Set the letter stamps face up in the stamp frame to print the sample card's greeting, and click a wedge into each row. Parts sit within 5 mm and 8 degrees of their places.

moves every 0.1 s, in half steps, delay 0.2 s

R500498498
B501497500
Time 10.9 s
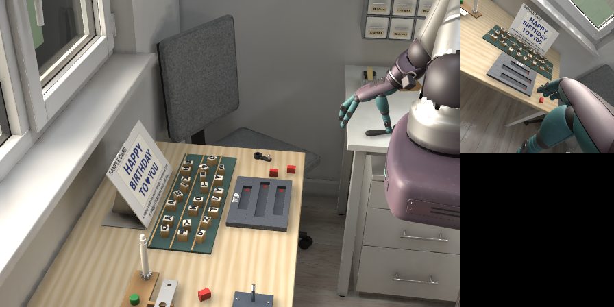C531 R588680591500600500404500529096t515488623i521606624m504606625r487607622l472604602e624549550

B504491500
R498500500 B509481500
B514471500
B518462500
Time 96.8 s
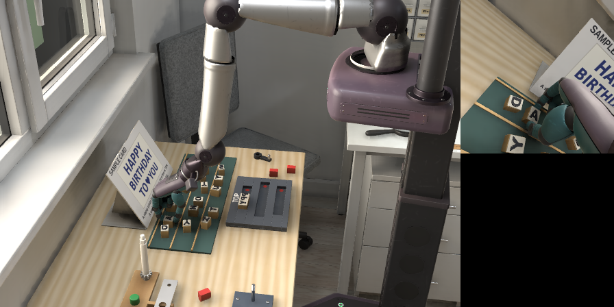C531 R459738570500600500401500515010t515528624i516564625m507543564r490541557l479540552e498600578

R504454501
R509442506m500501499r500502499l500501499
R520436514e509438516
R544448528e510448536
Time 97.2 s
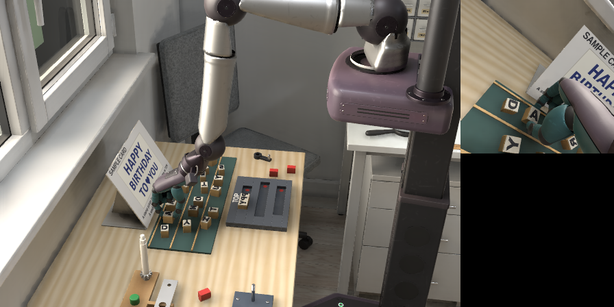C531 R459732570500600500401500515011t515528624i516564625m507544563r490542556l478541551e499594578

R568468542
R586486553
R595494559
R599500562
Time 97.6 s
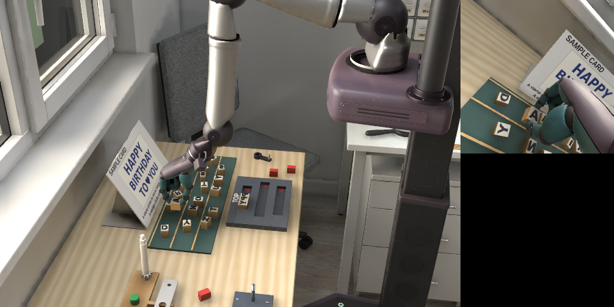C531 R469726576500600500401500515011t515529624i516564625m507545562r490543556l478542551e500587584

R601500562
R603500562
R603500562
R605498563
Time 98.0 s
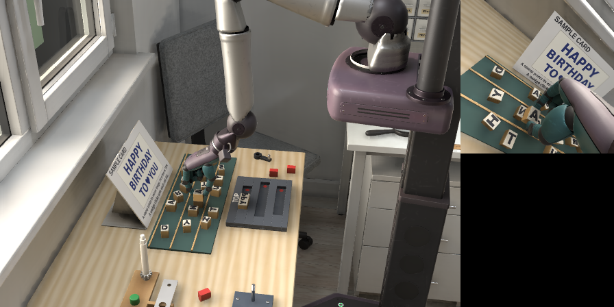C531 R483726585500600500401500515011t515529624i516564625m507545562r490543556l478542551e502588595

R603498562
R601498560
R598500557
R585512549
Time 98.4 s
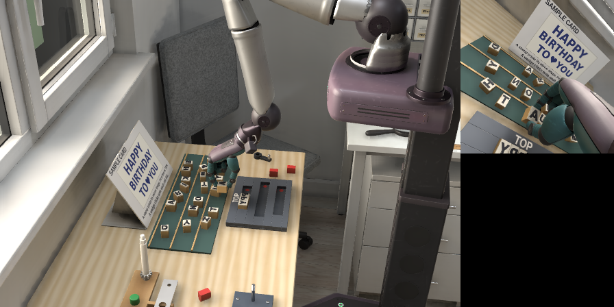C531 R500726596500600500401500515011t515529624i516564625m507545562r490543556l478542551e504590606

R568524542
R546538526
R524546514
R511544504
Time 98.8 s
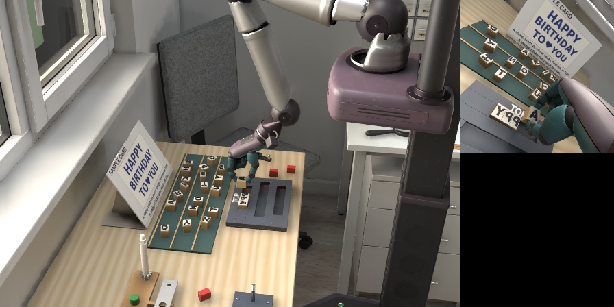C531 R510729602500600500401500515011t515529624i516564625m507545562r490543556l478542551e506597614

R506536503
R504522501
hold
hold
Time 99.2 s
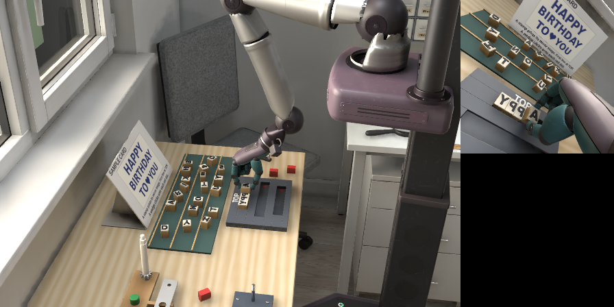C531 R511735603500600500401500515011t515529624i516564625m507545562r490543556l478542551e506603615

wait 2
R502500500
R502502502
R502506502
R502506502
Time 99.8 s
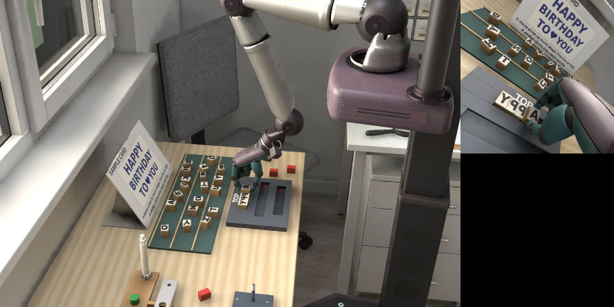C531 R511736603500600500401500515011t515529624i516564625m507545562r490543556l478542551e506604615

R500508500
R500508500
R500508498
R502508498
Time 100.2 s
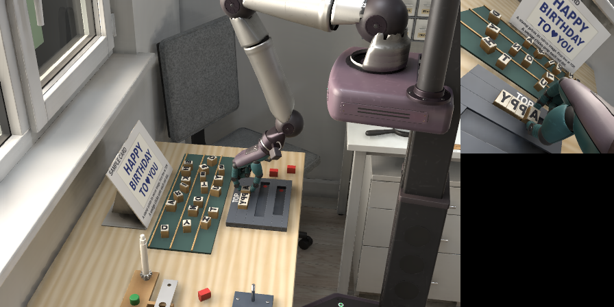C531 R511737603500600500401500515011t515529624i516564625m507545562r490543556l478542551e506605615

R502508498
R502506498
hold
hold
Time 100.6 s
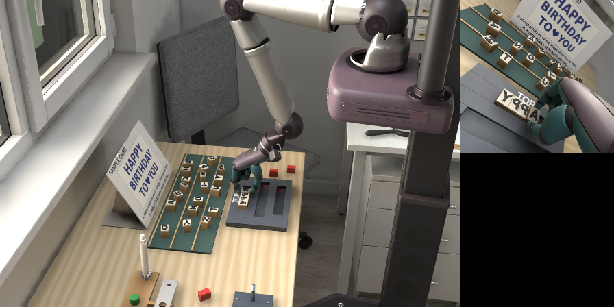C531 R511738602500600500401500515011t515529624i516564625m507545562r490543556l478542551e506607615

hold
Rt501510497i501490497
Rt500503499i500497499
Rt500499500i500501500
Rt500497500i500503500
